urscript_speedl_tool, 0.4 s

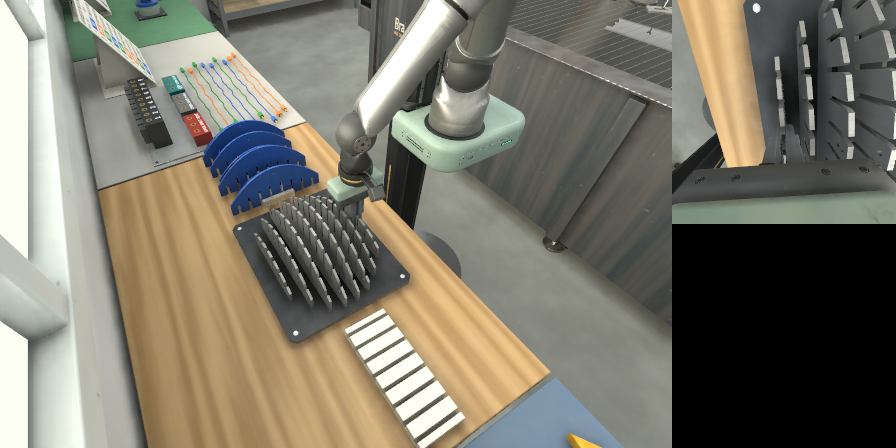R 29 605 573, 1 100 0, -86 0 -51, 4. Base. Camera 674, -2 74 68, 100 2 0

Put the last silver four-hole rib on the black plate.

speedl(in_tool([0.001, 0.001, 0.025, 0.00, 0.00, 0.00]), a=5)
rq_move(254)
set_base([0.000, 0.000, 0.000])
